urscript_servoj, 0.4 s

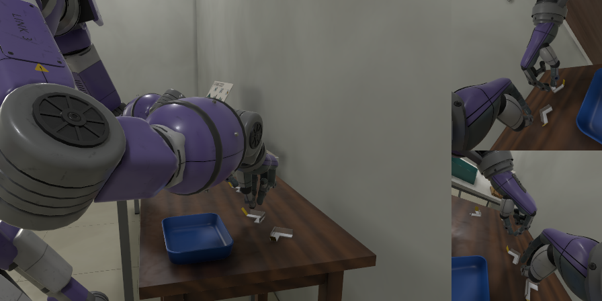R joints 51 48 -50 112 54 -40 -4, 454 -79 71, 10 19 -98, 62 76 21, 3, tips 16 39 122, 23 56 124, 6 57 123, -10 40 65. L joints 42 27 -55 122 -9 -69 36, 446 10 84, 31 3 -95, -86 43 -27, 0, tips 15 -38 123, 17 -53 124, 6 -43 74, -10 -40 66. Torso joints 426. Base. Camera 256 -712 331, 21 95 -23, 98 -22 0
servoj([0.8864, 0.8310, -0.8740, 1.9465, 0.9491, -0.7064, -0.0758]) # right
rq_move(248) # right
set_thumb([0.016, 0.039, 0.122]) # right
set_index([0.023, 0.056, 0.124]) # right
set_middle([0.006, 0.057, 0.123]) # right
set_ring([-0.010, 0.040, 0.065]) # right
servoj([0.7413, 0.4637, -0.9555, 2.1211, -0.1489, -1.1989, 0.6341]) # left
rq_move(255) # left
set_thumb([0.015, -0.038, 0.123]) # left
set_index([0.017, -0.053, 0.124]) # left
set_middle([0.006, -0.043, 0.074]) # left
set_ring([-0.010, -0.040, 0.066]) # left
set_torso([0.426])
set_base([0.000, 0.000, 0.0000])

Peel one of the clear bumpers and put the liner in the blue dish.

servoj([1.1386, 0.6375, -1.0132, 1.6990, 1.1752, -0.8984, -0.3934]) # right
rq_move(221) # right
set_thumb([0.015, 0.033, 0.124]) # right
set_index([0.023, 0.061, 0.125]) # right
set_middle([0.006, 0.061, 0.125]) # right
set_ring([-0.010, 0.040, 0.066]) # right
servoj([0.7131, 0.5099, -1.0187, 2.0589, -0.2377, -1.0130, 0.6416]) # left
set_thumb([0.016, -0.042, 0.122]) # left
set_index([0.017, -0.052, 0.123]) # left
set_middle([0.006, -0.043, 0.072]) # left
set_ring([-0.010, -0.040, 0.064]) # left
